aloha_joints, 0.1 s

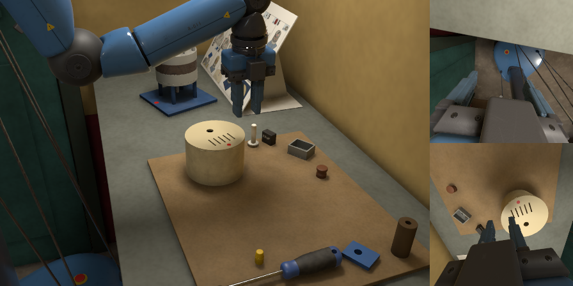R joints -1 16 96 0 -111 87, 524 -211 1014, 0 0 -100, -100 -7 0, 30. L joints -3 -47 140 0 -93 3, 161 211 977, 0 0 -100, 0 -100 0, 94. Torso joints 830. Base. Camera 246 -959 1406, 23 83 -51, 96 -28 -1
[-0.050, -0.814, 2.446, 0.001, -1.632, 0.050, 1.00, -0.009, 0.278, 1.667, 0.004, -1.945, 1.510, 0.32, 0.830, 0.000, 0.000, 0.000]

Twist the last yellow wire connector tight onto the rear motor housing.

[-0.052, -0.813, 2.445, 0.000, -1.633, 0.052, 1.00, 0.126, 0.260, 1.638, -0.004, -1.899, 1.365, 0.32, 0.830, 0.000, 0.000, 0.000]
